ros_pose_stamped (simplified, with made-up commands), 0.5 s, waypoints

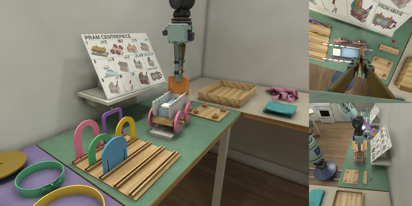R 808 -131 241, 0 0 -100, 17 -99 0, 5. Base. Camera 302 731 462, 57 -75 -34, -80 -61 0
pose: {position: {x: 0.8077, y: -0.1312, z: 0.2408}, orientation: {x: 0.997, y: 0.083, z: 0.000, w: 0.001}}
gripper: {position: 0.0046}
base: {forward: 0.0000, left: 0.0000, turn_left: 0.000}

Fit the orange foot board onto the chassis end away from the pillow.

pose: {position: {x: 0.8078, y: -0.1312, z: 0.2278}, orientation: {x: 0.997, y: 0.083, z: 0.000, w: 0.001}}
gripper: {position: 0.0000}
